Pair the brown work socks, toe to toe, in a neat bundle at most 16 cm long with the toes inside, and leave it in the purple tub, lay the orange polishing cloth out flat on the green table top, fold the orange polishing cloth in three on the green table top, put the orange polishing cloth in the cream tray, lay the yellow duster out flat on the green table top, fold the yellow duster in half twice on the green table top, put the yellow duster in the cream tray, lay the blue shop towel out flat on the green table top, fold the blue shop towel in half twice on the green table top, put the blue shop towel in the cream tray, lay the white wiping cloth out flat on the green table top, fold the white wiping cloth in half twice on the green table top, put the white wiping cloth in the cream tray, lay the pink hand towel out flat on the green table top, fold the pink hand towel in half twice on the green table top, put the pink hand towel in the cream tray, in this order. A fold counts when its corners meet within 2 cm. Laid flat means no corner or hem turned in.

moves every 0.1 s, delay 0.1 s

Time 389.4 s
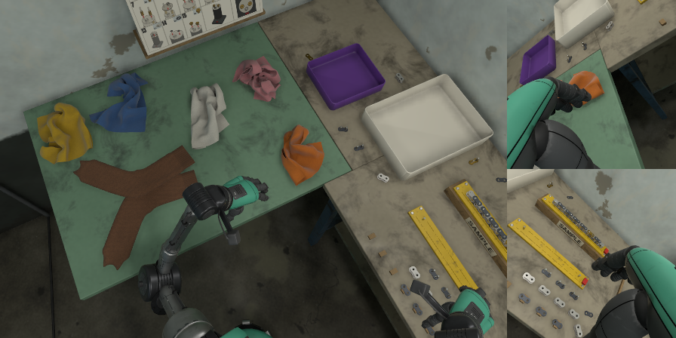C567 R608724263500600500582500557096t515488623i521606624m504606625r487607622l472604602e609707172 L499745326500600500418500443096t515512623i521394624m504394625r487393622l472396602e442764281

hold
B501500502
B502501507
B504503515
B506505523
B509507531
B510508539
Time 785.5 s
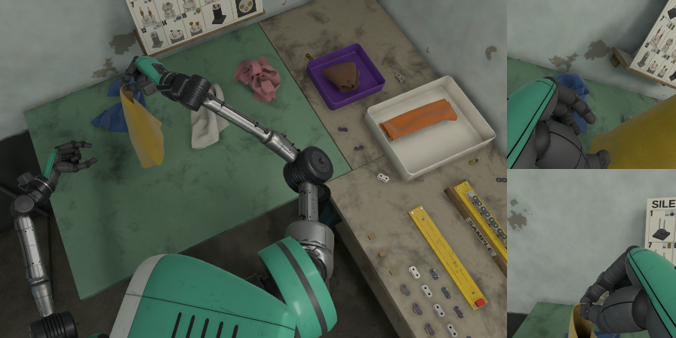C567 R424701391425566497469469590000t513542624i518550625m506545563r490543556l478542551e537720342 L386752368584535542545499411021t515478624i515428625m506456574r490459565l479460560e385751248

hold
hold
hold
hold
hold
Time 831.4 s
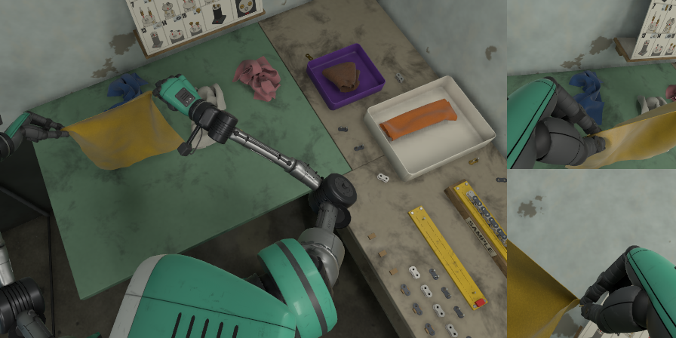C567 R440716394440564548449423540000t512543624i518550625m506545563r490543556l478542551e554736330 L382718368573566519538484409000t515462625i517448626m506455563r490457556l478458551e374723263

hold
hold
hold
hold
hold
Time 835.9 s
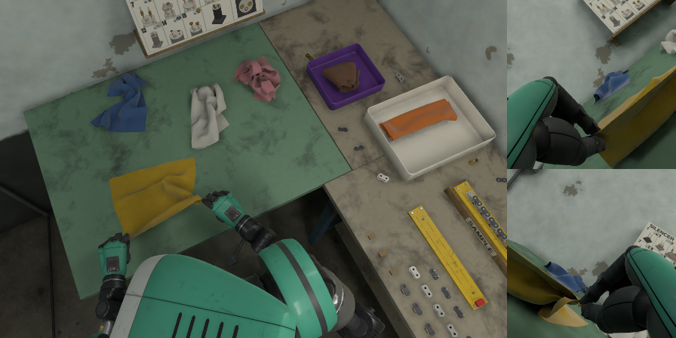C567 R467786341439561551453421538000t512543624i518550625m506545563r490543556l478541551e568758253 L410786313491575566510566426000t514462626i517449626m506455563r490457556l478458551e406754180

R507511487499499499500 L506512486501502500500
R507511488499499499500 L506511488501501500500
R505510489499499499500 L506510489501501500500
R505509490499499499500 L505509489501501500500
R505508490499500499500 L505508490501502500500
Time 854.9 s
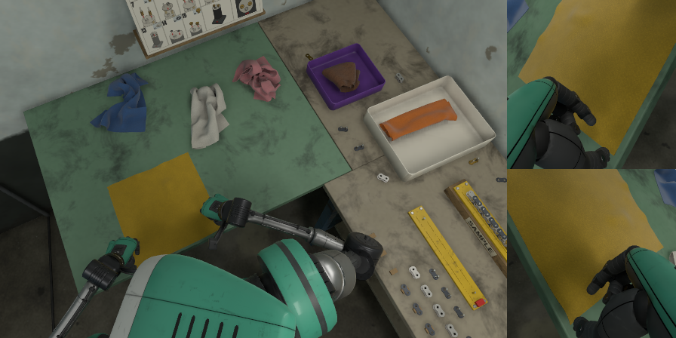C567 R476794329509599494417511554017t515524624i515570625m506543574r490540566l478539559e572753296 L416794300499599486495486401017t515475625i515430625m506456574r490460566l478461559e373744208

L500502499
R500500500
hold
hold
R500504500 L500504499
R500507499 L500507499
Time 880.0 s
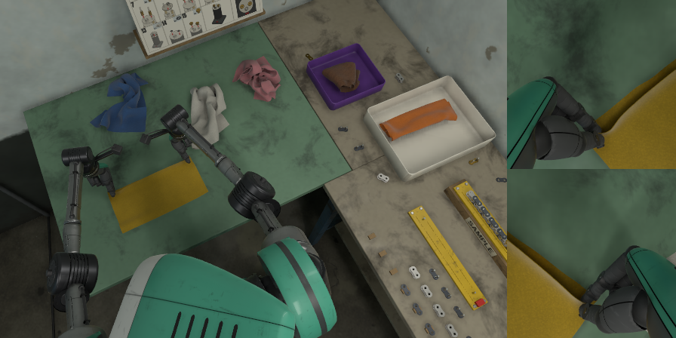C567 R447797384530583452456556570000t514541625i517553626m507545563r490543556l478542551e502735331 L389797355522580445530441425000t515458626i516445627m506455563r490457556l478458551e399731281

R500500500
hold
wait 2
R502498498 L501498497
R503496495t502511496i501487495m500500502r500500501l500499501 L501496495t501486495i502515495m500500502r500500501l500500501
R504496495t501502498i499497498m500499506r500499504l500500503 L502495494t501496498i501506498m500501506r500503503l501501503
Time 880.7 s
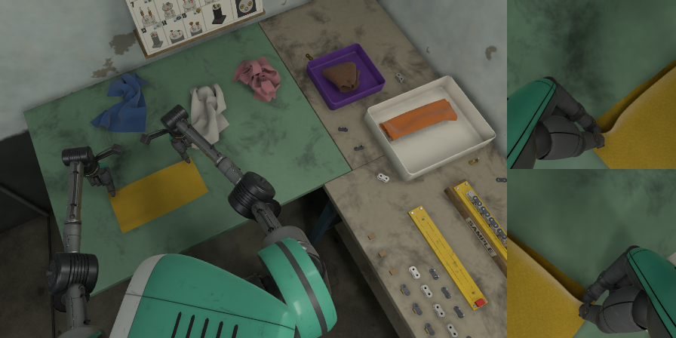C567 R447796384530583452456556570000t514541625i517553626m507545563r490543556l478542551e504736331 L389796354522581445530441425000t515458626i516445627m506455563r490457556l478458551e398732280

R503496496t501500499i499500499m500497509r500497507l501497506 L502496495t501498499i501504499m500501510r500502506l501502507
R502496498t501493500i499506500m500499509r500498505l500498504 L501497497t500504498i500497499m500501509l500502505
Rt502496500i500503500l500499502 L500498500t500499498i500499499r500500503
R499498501t501492500i499508499r500500502l500500502 L499498502t500504498i499494498r500500502l500500502
R498498503t501498500i500502500 L498498504t500502500i499497500r500500502
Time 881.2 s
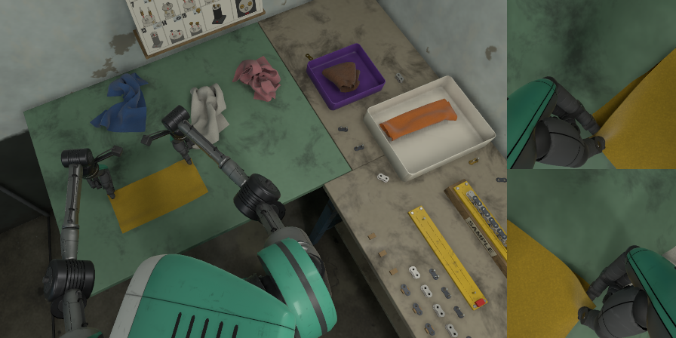C567 R448795382530583452456556570000t515535624i516558626m507543574r490540562l478539556e505737331 L389795353522581445530441425000t515461624i517445625m506457574r490460562l478461557e397733278

R496498506t500494500i499507500r500500502 L497499506t500507500i499493500r500500502
R496499508t500497500i500503500r500500502l501500502 L496499508i499495501r500500502l500500502
R496498509t500493500i500507500r500500502 L496499508t500509500i499491500r500500502
R497498508t500498500i500502500 L496497508t500503500i499497500
R497495506t500496500i499504500 L497495506t500506500i500494500
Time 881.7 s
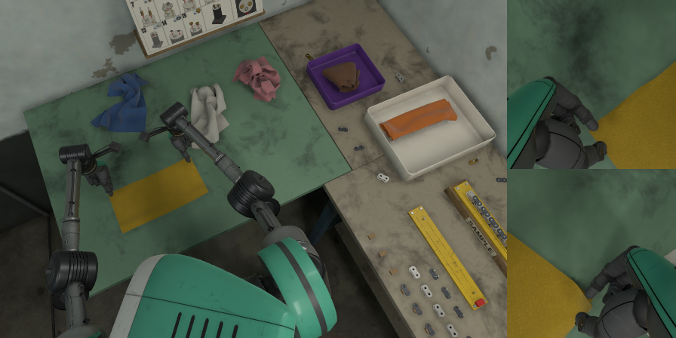C567 R447794386530582452456557570012t515528624i516566625m507543574r490540566l479539560e500732332 L388794356522580445530440425010t515471624i515436625m506457574r490460566l478461560e401727284

R497492505 L498491505t500503500i500497500
R498487504t500497500i500503500 L498487504t500504500i500496500
R498485503 L498485504
R499489502i500501500 L499489502
hold
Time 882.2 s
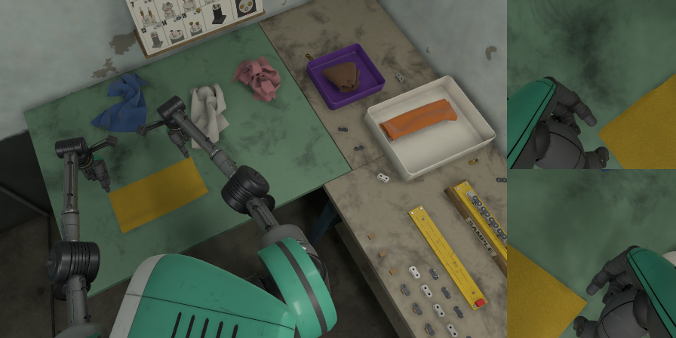C567 R445789388530583452456556570017t515525624i515569625m507543574r490540566l479539560e498728333 L386789359522580445530441425016t515475624i515431625m506457574r490460566l478461560e402722286

hold
hold
R503499491502501501500 L501499498502506500500
R506499481504502502500 L503499495505511499500
R510500474505503502500 L504500492506515498500
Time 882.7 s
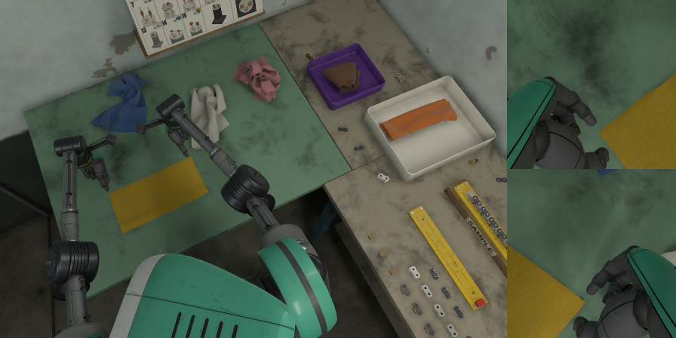C567 R446789386529584454456555571017t515524624i515569625m507543574r490540566l479539560e504735332 L386788359519581445526442423017t515475624i515431625m506457574r490460566l478461560e399726283

R510500472505504502500 L505500491507517498500
R510500472506504503500 L505500491507518498500
R509501473506504503500 L505500491507518497500e485514480
R508501474505504503500 L504500492507518497500
R508501475505504502500 L504501492507518497500
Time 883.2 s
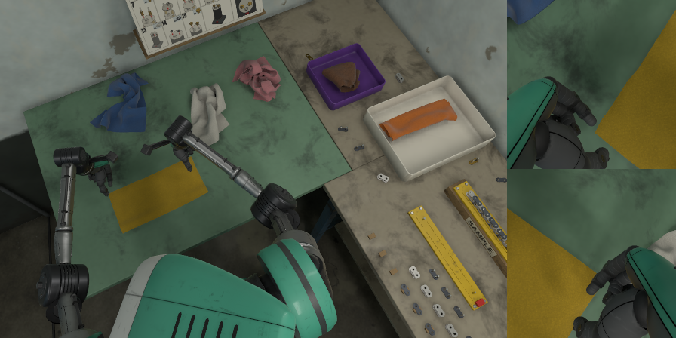C567 R450789373522590462459544580017t515524624i515569625m507543574r490540566l479539560e520749325 L388789355506587452499452412017t515475624i515431625m506457574r490460566l478461560e391735273

R507501476505503502500e523514489 L504502493507518497500
R507501479506503502500 L504501493507518498500
R506502481506504503500 L503501494507518498500
R506502482506504503500 L503502494507518498500
R506502483506503503500 L502502495507518497500
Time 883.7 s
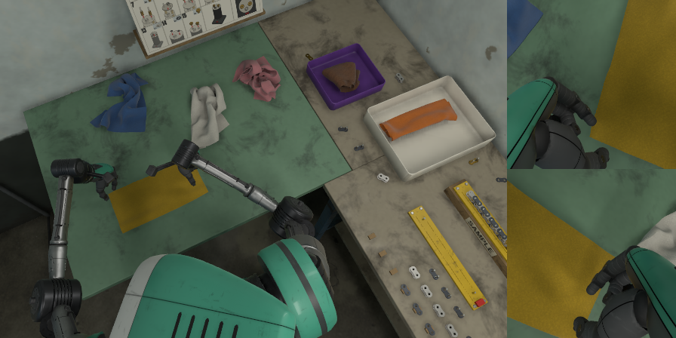C567 R453790363515594470462533586017t515524624i515569625m507543574r490540566l479539560e531756319 L390790352495593463470463412017t515475624i515431625m506457574r490460566l478461560e387740265

R505502485506503502500 L502502495507518497500
R504503487506504502500 L501502495507518498500
R504503489506504503500 L502503495507518498500
R504503490506504503500 L501503496507518498500
R503502492506503503500 L501503496507518497500
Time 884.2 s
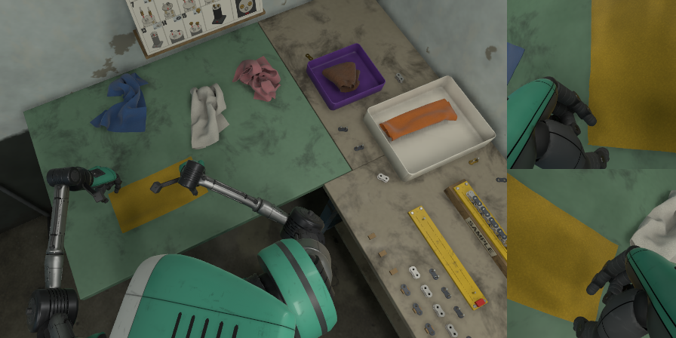C567 R456792356509598480467522592017t515524624i515569625m507543574r490540566l479539560e538759314 L391791350489597477442475423017t515475624i515431625m506457574r490460566l478461560e385743261

R502503493506503502500 L501503497507518497500
R502503496506504502500 L501503497507518498500
R501505497505503502500 L500504498505514499500
R501506499 L500506499503508499500
R500508499 L500508500
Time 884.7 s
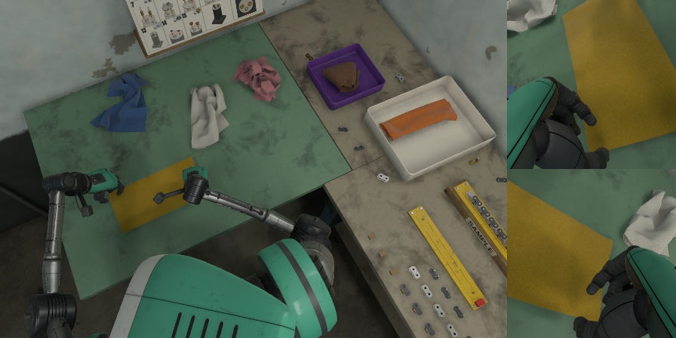C567 R456793354504599489471511595017t515524624i515569625m507543574r490540566l479539560e541761310 L391793349488599491421485440017t515475624i515431625m506457574r490460566l478461560e385744259

R500509500 L500509500
R500509500 L500508500
R500507500 L500507500
R500505500 L500505500
R500504500 L500504500
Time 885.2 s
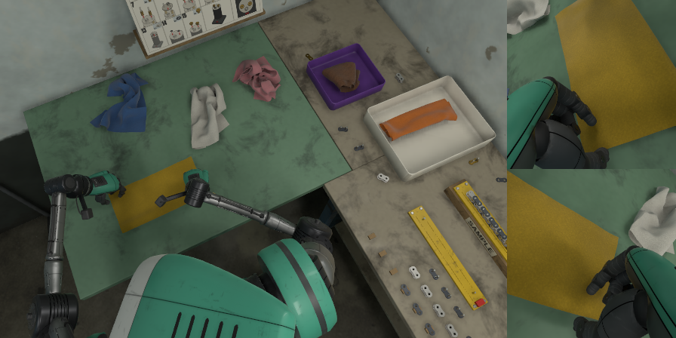C567 R456798354504599489471511595017t515524624i515569625m507543574r490540566l479539560e542761309 L391797349488599492421486441017t515475624i515431625m506457574r490460566l478461560e386745259

L500503500
R500501500
hold
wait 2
R500501503500497500500 L501500496500497500500
R500500507500494500500 L501500492500494500500
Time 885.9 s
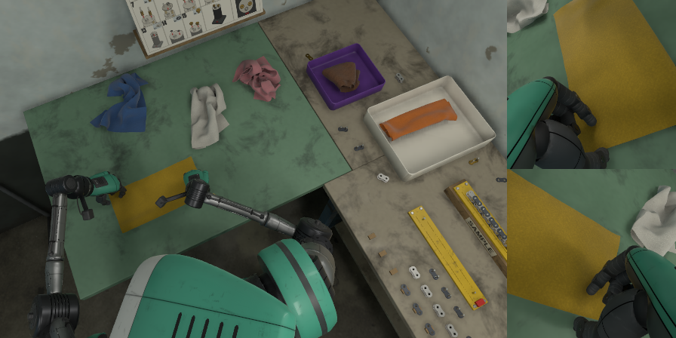C567 R456798354504599489471511595017t515524624i515569625m507543574r490540566l479539560e542761309 L391798349488599492421486441016t515475624i515431625m506457574r490460566l478461560e386745259

R500500510500492500500 L502501489499492500500
R499500511500491500500i499502501 L502500488499491500500i499499501
R499500511500490500500i499502501 L504500487500490500500
R499500511500490500500 L505501485500489500500
R498501512500489500500i500503500 L507501484500488500500
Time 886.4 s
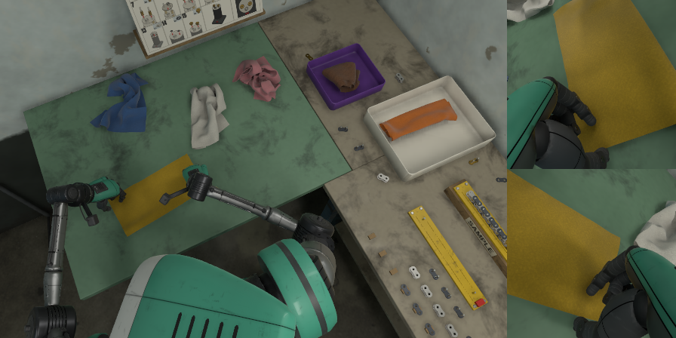C567 R456798359506599490457511589016t515524624i515568626m507543574r490540566l479539560e543759313 L392798344490599491431486429017t515475624i514430626m506457574r490460566l478461560e383749249

R497501512500488501500 L508502483499488500500
R497501513500487501500 L509502482499487500500i501500500
R496500513500486500500 L510502481499486500500
R495500512500486500500i499503501 L511501480500486500500
R494500511500486500500 L513501480500486500500
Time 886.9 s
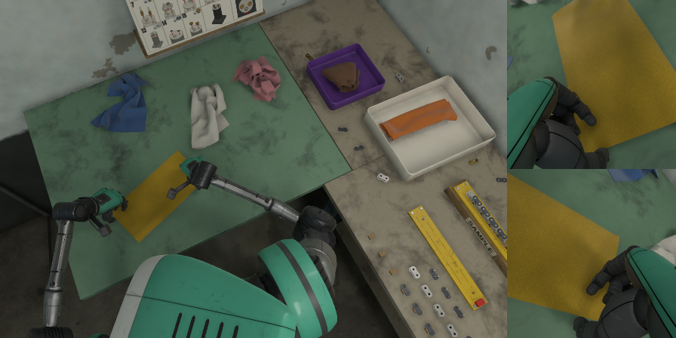C567 R454798366507599492438511578017t515524624i515569625m507543574r490540566l479539560e543756317 L397798335492599488449486415017t515476624i515430626m506457574r490460566l478461560e382753237

R493501510500485500500 L515501480499485500500i500500499
R493501510500485500500i500503500 L516502480499485500500
R492501509499485500500 L517502480499485500500
R492501508499485500500 L518501480499485500500
R491500507500484501500 L520501481499484500500e505505482
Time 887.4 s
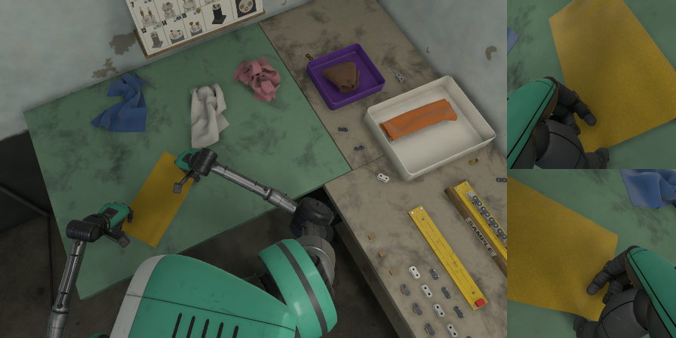C567 R451798371510599493420512559017t515524624i515569625m507543574r490540566l479539560e540753322 L405798325495599487472486405017t515476624i515431625m506457574r490460566l478461560e384756226

R491500505500484501500 L521501482500484500500
R490500504500485500500 L522501482500485500500i500500501
R490501502500485500500 L522501482499485500500
R490501501500485500500 L523501483499485500500
R490501500500486500500 L523502484499485500500
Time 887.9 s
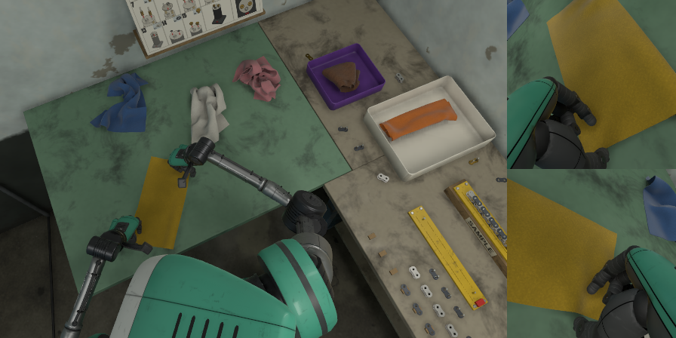C567 R446798373510599496407511535017t515524624i515570625m507543574r490540566l479539560e535750325 L415798316499599486499486401017t515476624i515430626m506457574r490460566l478461560e389760219

R490501498500486500500 L523502485499486500500
R490500497500486500500 L523502486499487500500
R490501496500487500500i500501501 L523501486499487500500
R490501496500488500500 L522501487499487500500
R491501494500488500500 L521501489499488500500
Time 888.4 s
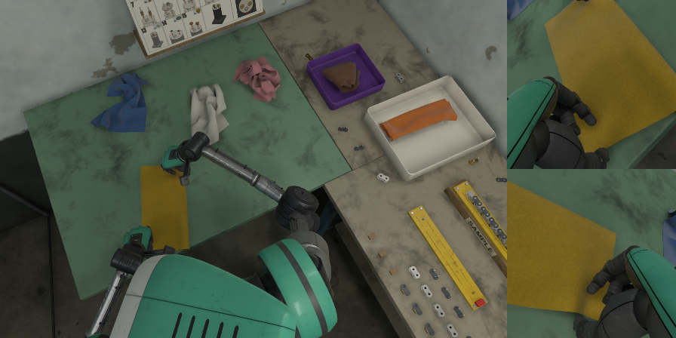C567 R441798372511599499401511512017t515524624i515569626m507543574r490540566l479539560e530748327 L427798309503599487523486404017t515476624i515430626m506457574r490460566l478461560e398765215

R491501493499488500500 L520501491499489500500
R492501494500489499500 L519501492499490500500
R493501494500491499500 L518501492499491500500
R494501494500492500500 L516501493499492500500
R495501494500493500500 L513501494499493500500
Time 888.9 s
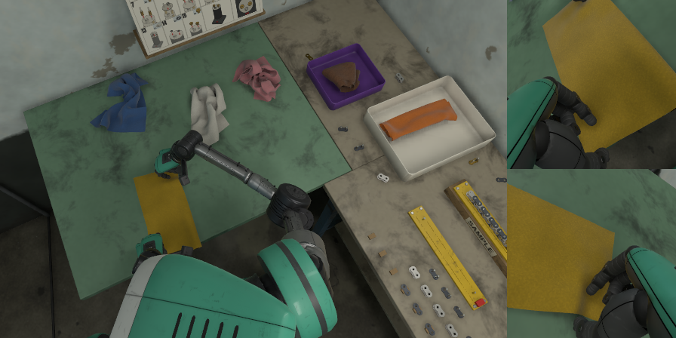C567 R437798369511599501401511493017t515524624i515569626m507543574r490540566l479539560e525747328 L436798305506599487540486409017t515476624i515430626m506457574r490460566l478461560e406768215

R497501496500495500500 L508501497500495500500
Ri499502500 Li499501499
hold
hold
hold
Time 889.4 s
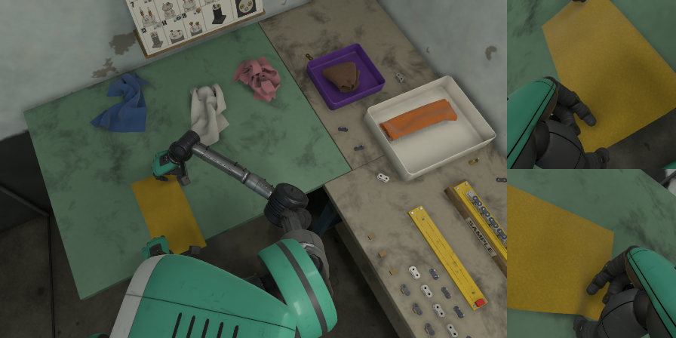C567 R436798368511599502401511488017t515524624i515569626m507543574r490540566l479539560e524747328 L439798303506599488545486412017t515476624i515431625m506457574r490460566l478461560e408769215

hold
R500501500i500502499
R501498500500501501500 L500498500500502501500i500500501
R502491500499503502500 L500492499502504501500
R504487499499505504500i500500501 L499489498504505502500
R505487497500505505500i500499501 L499490498505506502500
R507491494500506507500i500498500e523504496 L499494497506508502500
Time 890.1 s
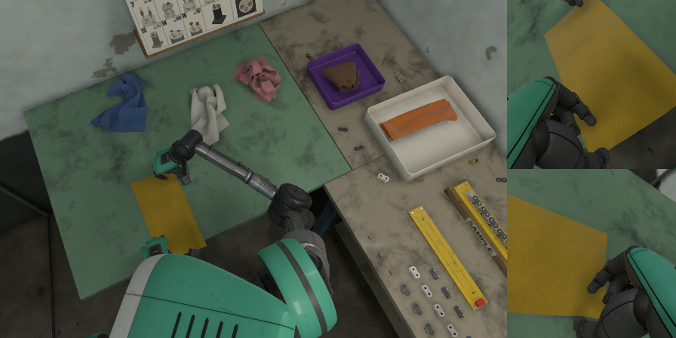C567 R437795367506600501400506493018t515524624i515571626m507543574r490540566l479539560e529748327 L439795303503600491539491409017t515476624i515431626m506457574r490460566l478461560e406768213

R510494489501507509500 L499497497509509502500
R514498482501509511500 L498500495512510502500
R518499475501509512500 L498501494513511502500
R522499468501509512500 L498501493513512502500
R525499463501509512500 L498501494513511502500
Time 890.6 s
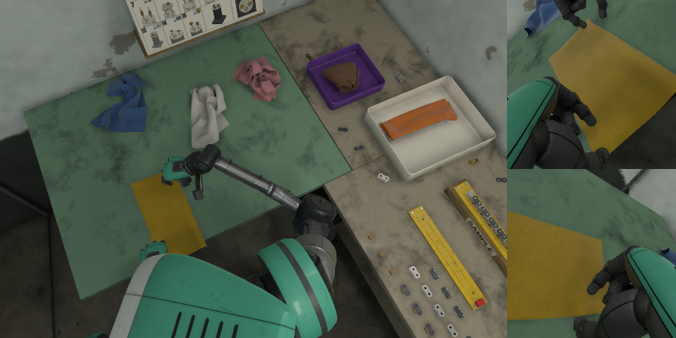C567 R444793357488599503401488507017t515524624i515569625m507543574r490540566l479539560e548752319 L438794302499599510522510403017t515476624i515431626m506457574r490460566l478461560e396761202

R526499459501508512500 L498502493513511502500
R526500458501508512500 L498502493513511502500
R525500459501509512500 L498501493514511502500
R522501460501509512500 L498502493513511502500e482476483
R520502462502508511500 L498503492512510501500i500500499
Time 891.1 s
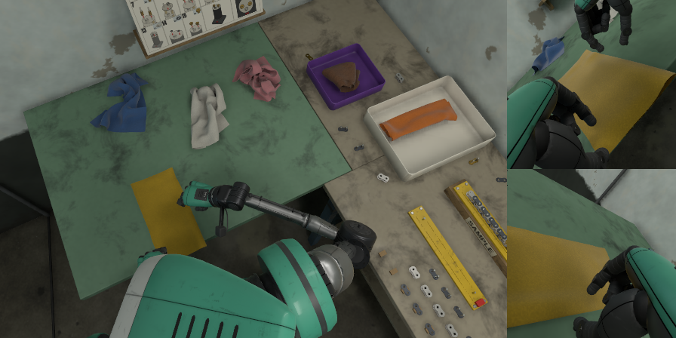C567 R456792338468594508408467522017t515524624i515569625m507543574r490540566l479539560e572751300 L437795299499595533503533406017t515476624i515431626m506457574r490460566l478461560e387750192

R519503463503507511500 L498503493511509500500
R518505463504506511500 L498503493511507499500i500499500
R518507462504506511500 L498503493510506499500t500501500
R517509463504506510500t500499500i500501500 L498503493510506499500
R516511465504507510500 L498504494510506499500
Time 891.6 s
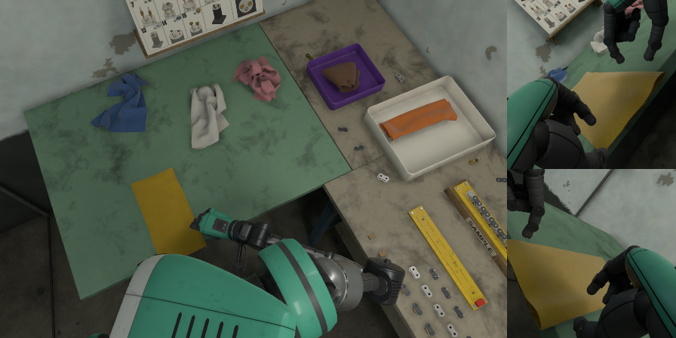C567 R465794319452586518419449529018t515524624i515570625m507543574r490540566l479539560e584748275 L436796296505587549491549414018t515476624i515430625m506457574r490460566l478461560e385743184

R512511472504507510500 L498504495510506498500
R508510480504506509500 L499504496510505498500e525503479
R504509487504505509500 L499505497509504499500i500499500
R501509493503504508500 L500507499508502500500
R499508497504503508500t500499500 L501507500508499499500t500501501
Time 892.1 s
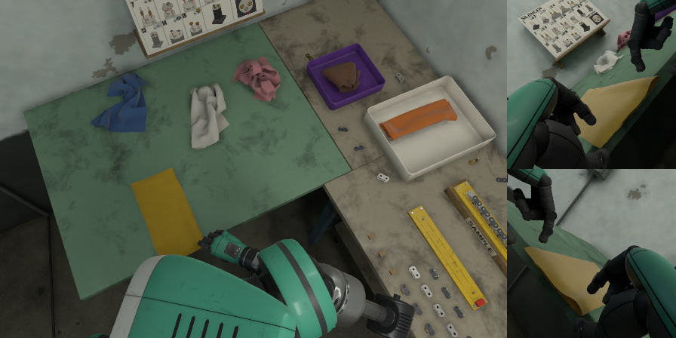C567 R468799310441576529432435532019t515523624i515570625m507543574r490540566l479539560e584746258 L436798295511578561486563423018t515476624i515429626m506457574r490460566l478461560e396744175

R497508499504502508500 L502506502510498498500
R496508500505502509500i500501500 L502506503510497498500
R496506500504502509500 L502505503510498498500t501500500
R497504501504502508500 L503504504509498498500
R496502502502502505500 L502502505506499499500
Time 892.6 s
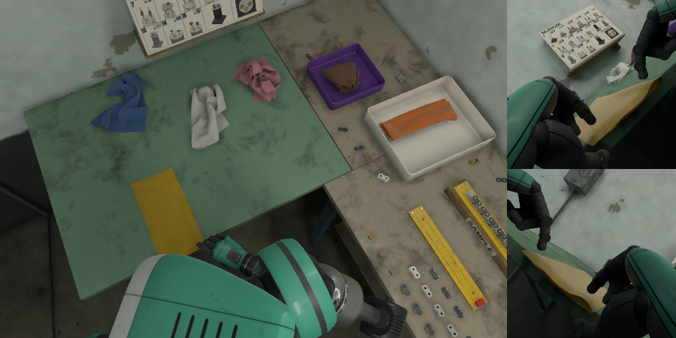C567 R466801310432564536443423529020t515523624i515571625m507543574r490540566l479539560e580749257 L437801296511566574490575434019t515477625i515429626m506457574r490460566l478461560e391746182

R494501504501501502500 L502501506
R493499505 L500500507
R493500507 L499499509
R492499508 L499499511
R492499508 L499499511
